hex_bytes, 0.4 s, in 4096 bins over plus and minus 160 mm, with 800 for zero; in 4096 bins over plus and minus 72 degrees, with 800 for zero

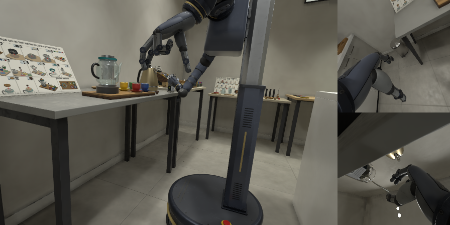R 48 7 1585, 19 -48 86, -97 -24 8, 34, tips 15 22 125, 23 71 126, 6 72 125, -10 40 66, -21 39 60. L -8 -26 516, 0 100 0, 100 0 -8, 96, tips 15 12 123, 24 -106 124, 7 -106 126, -10 -40 66, -21 -39 60. Base. Camera 931, 1 19 98, 100 -7 0

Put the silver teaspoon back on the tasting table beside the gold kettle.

80A80B822817803809A878008178008007F4800800800800800800800800800800800800800800800800000800800800800800800800800800800800800800800800800800800
